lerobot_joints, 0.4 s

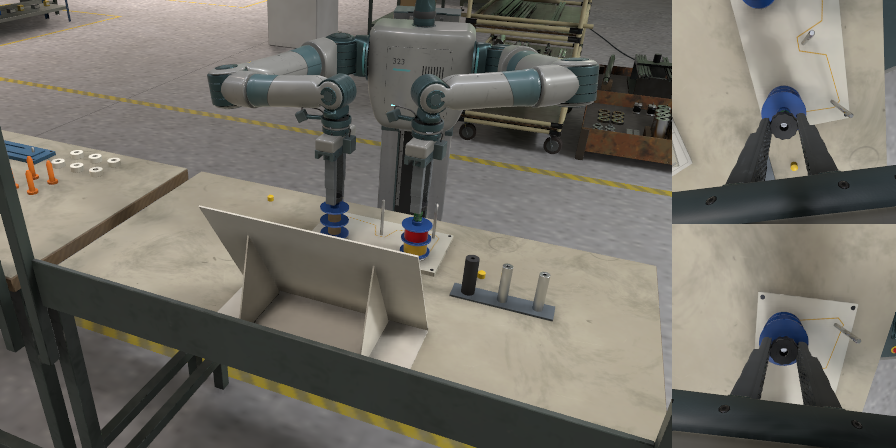R joints 88 34 -80 106 -89 98 -6, 585 -151 127, 0 0 -100, -97 23 0, 34. L joints 101 21 -96 91 -80 88 144, 628 55 151, 0 0 -100, -96 27 0, 35. Torso joints 680. Base. Camera 1898 99 787, -86 -16 -48, -20 98 2
{"right_j1.pos": 88.0, "right_j2.pos": 34.4, "right_j3.pos": -80.5, "right_j4.pos": 105.6, "right_j5.pos": -89.3, "right_j6.pos": 98.5, "right_j7.pos": -5.6, "right_grip.pos": 27, "left_j1.pos": 100.8, "left_j2.pos": 20.9, "left_j3.pos": -95.7, "left_j4.pos": 91.2, "left_j5.pos": -80.0, "left_j6.pos": 87.6, "left_j7.pos": 144.2, "left_grip.pos": 27, "t1.pos": 680.0, "forward.pos": 0.0, "left.pos": 0.0, "turn_left.pos": 0.0}

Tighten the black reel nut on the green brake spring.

{"right_j1.pos": 88.8, "right_j2.pos": 34.5, "right_j3.pos": -81.4, "right_j4.pos": 105.6, "right_j5.pos": -88.9, "right_j6.pos": 97.7, "right_j7.pos": 51.9, "right_grip.pos": 19, "left_j1.pos": 99.0, "left_j2.pos": 20.8, "left_j3.pos": -93.0, "left_j4.pos": 90.6, "left_j5.pos": -81.4, "left_j6.pos": 90.1, "left_j7.pos": 87.5, "left_grip.pos": 20, "t1.pos": 678.5, "forward.pos": -0.1, "left.pos": 0.1, "turn_left.pos": 0.0}
